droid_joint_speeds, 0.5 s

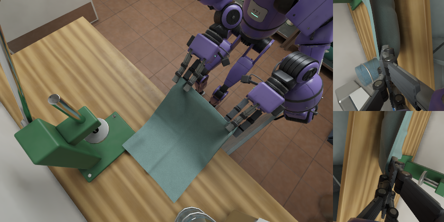R joints 150 47 -119 131 -129 66 34, 570 19 1077, 75 6 -66, 66 5 75, 0. L joints 45 45 9 139 -145 105 -57, 569 247 1076, 75 -2 -66, -66 2 -75, 0. Torso joints 442. Camera 855 180 1605, -29 -21 -93, -71 70 7

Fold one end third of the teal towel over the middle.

[0.05, 0.25, 0.53, 0.06, 0.32, 0.35, -0.37, 1.00, 0.24, 0.78, 0.06, 0.03, 0.69, -0.20, 0.50, 1.00, 0.002]
